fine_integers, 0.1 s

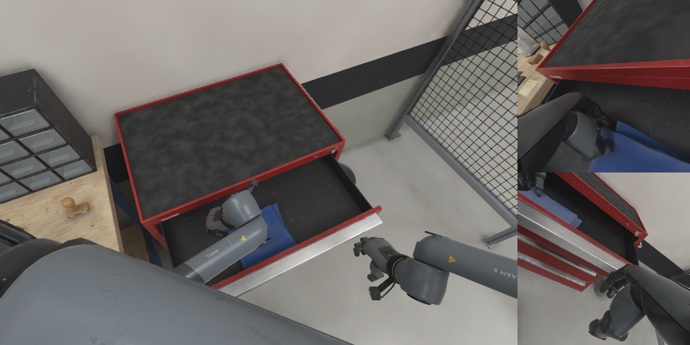R 393 -193 901, -7 -6 -100, 86 51 -9, 51, tips 17 13 124, 27 81 125, 6 81 124, -16 81 121. L 373 213 879, 6 -23 -97, 10 -97 23, 22, tips 17 -27 124, 25 -65 125, 6 -67 125, -14 -67 121. Camera 116 24 1673, 50 18 -84, 34 -94 0
39299,-19290,90104,-15422,-26994,1289,5136,1669,1291,12383,2662,8059,12480,560,8094,12445,-1567,8143,12118,37287,21297,87932,29030,1521,647,2240,1677,-2732,12376,2516,-6533,12512,560,-6712,12452,-1438,-6714,12115

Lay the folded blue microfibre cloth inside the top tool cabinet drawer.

39292,-19297,90103,-15420,-26994,1287,5163,1677,1271,12383,2641,8079,12480,560,8099,12441,-1578,8158,12120,37332,20956,88073,29496,1531,651,1350,1677,-3179,12376,2416,-5830,12511,560,-6209,12452,-1438,-6211,12115
